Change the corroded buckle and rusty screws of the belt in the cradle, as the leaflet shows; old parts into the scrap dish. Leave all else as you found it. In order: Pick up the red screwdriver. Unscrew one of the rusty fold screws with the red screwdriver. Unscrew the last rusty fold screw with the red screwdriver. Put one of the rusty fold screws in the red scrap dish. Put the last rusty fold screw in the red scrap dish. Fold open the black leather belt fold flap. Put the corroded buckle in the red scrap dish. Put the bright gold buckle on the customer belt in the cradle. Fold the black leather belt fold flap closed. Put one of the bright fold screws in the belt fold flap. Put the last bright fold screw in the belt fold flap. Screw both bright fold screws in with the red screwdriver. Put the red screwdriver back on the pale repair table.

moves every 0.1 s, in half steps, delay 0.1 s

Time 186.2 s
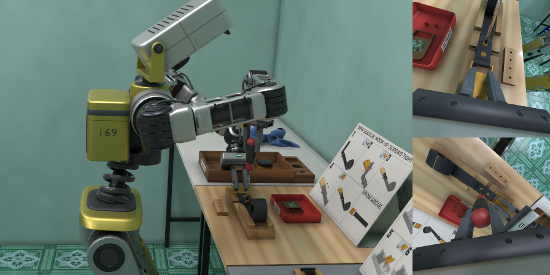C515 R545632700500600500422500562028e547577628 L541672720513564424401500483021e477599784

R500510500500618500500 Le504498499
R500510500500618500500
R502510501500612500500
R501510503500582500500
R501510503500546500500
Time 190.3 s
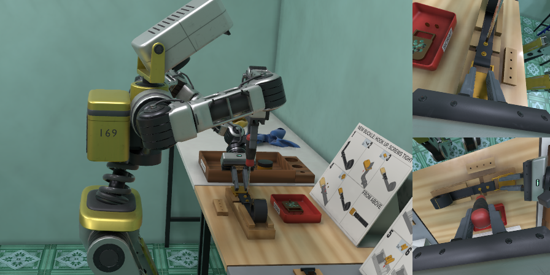C515 R544629701501600500478500597028e545573629 L541672720513564424401500483021e477599784

R500498506500394500500
R500500506500394500500
R498500506500392500500
R498498506500392500500
R497498508500394500500
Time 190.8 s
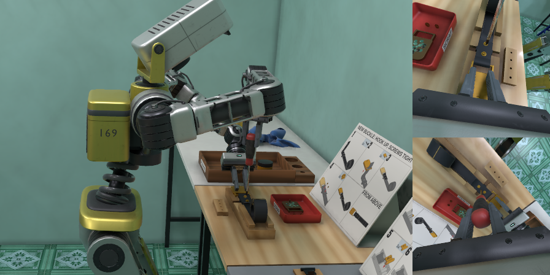C515 R544629703500600500405500532028e546577631 L541672720513564424401500483021e477599784

R500498506501394498500
R500500506501394498500
R498498506500394500500
R498498506500394500500
R500500506500392500500
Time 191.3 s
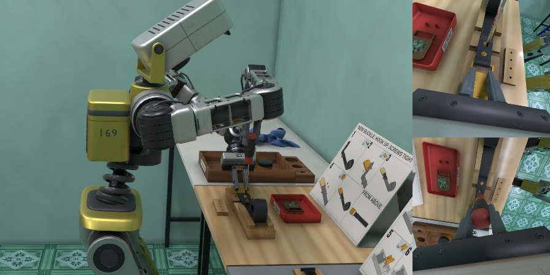C515 R543629705500600500422500437028e545579632 L541672720513564424401500483021e477599784

R500500506500392500500
R497498508500394500500
R498498506500394500500
R500498506500394500500
R500498506501394498500
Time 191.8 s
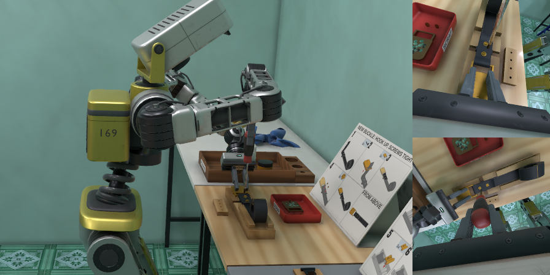C515 R543628706499600500513500401028e545581634 L541672720513564424401500483021e477599784

R498498506501392498500
R498498506500392500500
R500500506500414500500
R501500503498456499500
hold
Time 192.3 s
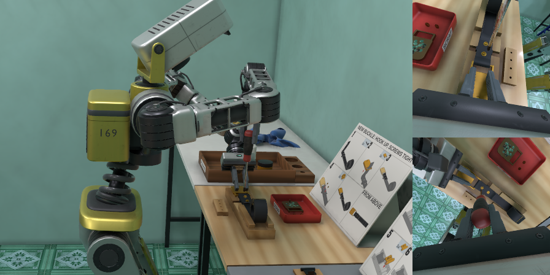C515 R543628708499600500589501454028e544582636 L541672720513564424401500483021e477599784

hold
R504510499503514499500
R507520498503524499500
R505522498500518500500
R502518501500514500500
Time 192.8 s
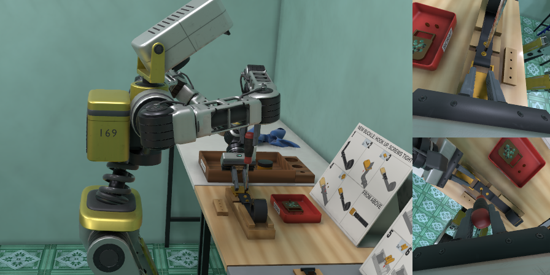C515 R544630708500600500587500450028e544583636 L541672720513564424401500483021e477599784

R500512500500546500500
R503508499500586500500
R503508499500604500500
R502508501500608500500
R502508501500610500500
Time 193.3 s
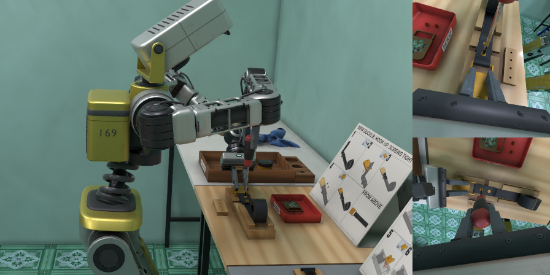C515 R544632708500600500547500412028e545583636 L541672720513564424401500483021e477599784

R500508500500610500500
R500508500500610500500
R502508501500610500500
R502508501499608502500
R502508501500608500500
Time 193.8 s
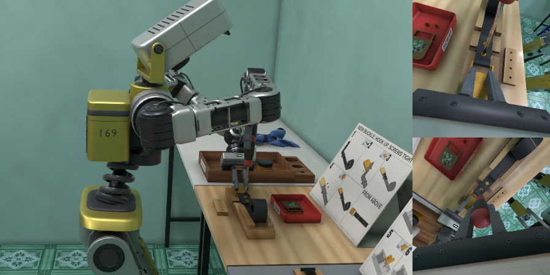C515 R544632707500600500448500415028e544582636 L541672720513564424401500483021e477599784

R500508500500610500500
R500508500500610500500
R500508500500610500500
R502508501500610500500
R502508501499608502500
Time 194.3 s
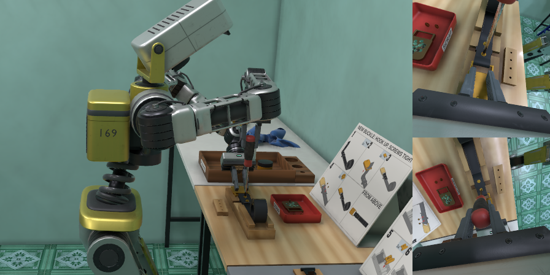C515 R543632707500600500400500501028e544580635 L541672720513564424401500483021e477599784

R502508501499608502500
R500508500498610499500
R500508500498610499500
R500508500500608500500
R500508500500608500500
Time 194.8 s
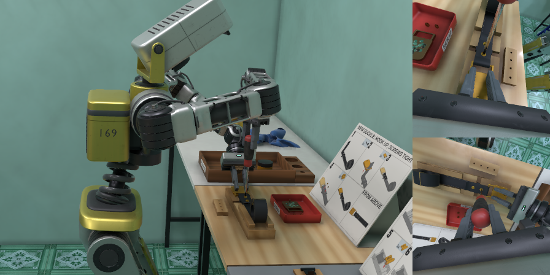C515 R544632708500600500458499591028e544577635 L541672720513564424401500483021e477599784

R502508501499610502500
R502508501497610501500
R499510502498610499500
R500510500498610499500
R502510501500608500500
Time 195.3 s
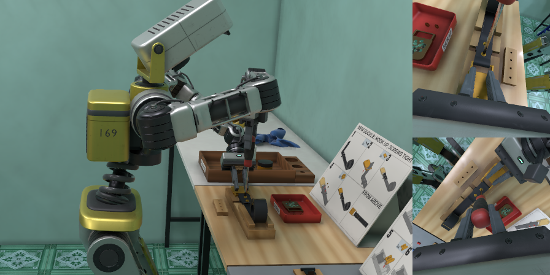C515 R544632708500600500548500588028e543575635 L541672720513564424401500483021e477599784

R502510501500600500500 L500504500
R502510501500564500500
hold
R500510500500504500500
hold
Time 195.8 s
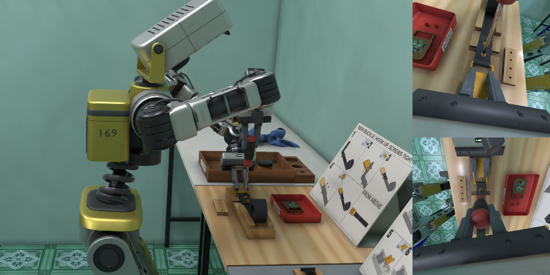C515 R544632708500600501593500537028e542572635 L541672720513564424401500483021e477599784

hold
R502498501
R502490501500492500500
R500488500500452500500
R500494500500408500500
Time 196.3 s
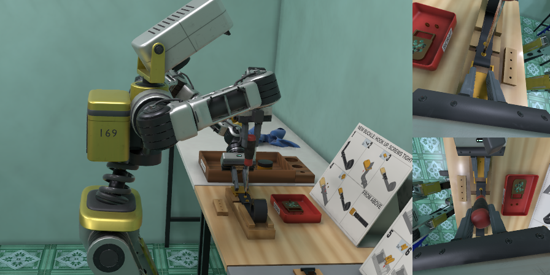C515 R544630708500600501586500551028e542572635 L541672720513564424401500483021e477599784

R500500500500388500500
R500500500501386498500
R500500500501386498500
R500500500500386500500
R500502500500386500500
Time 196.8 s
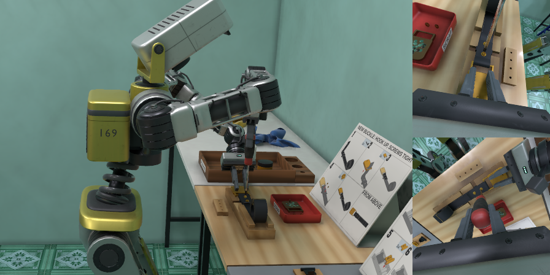C515 R544630707500600500507500600028e543575635 L541672720513564424401500483021e477599784

R500502500501384498500
R500500500501384498500
R500500500500386500500
R500500500500386500500
R500500500500384500500
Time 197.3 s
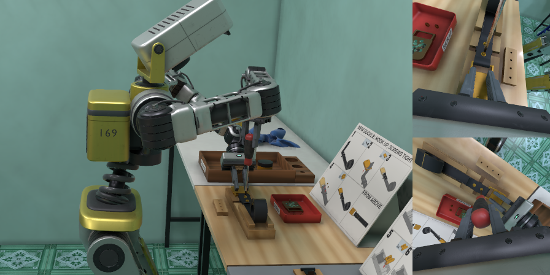C515 R544630707500600500410500543028e544579635 L541672720513564424401500483021e477599784

R500502500500384500500
R502502501500386500500
R502500501501386498500
R500500500501386498500
R500500500500384500500
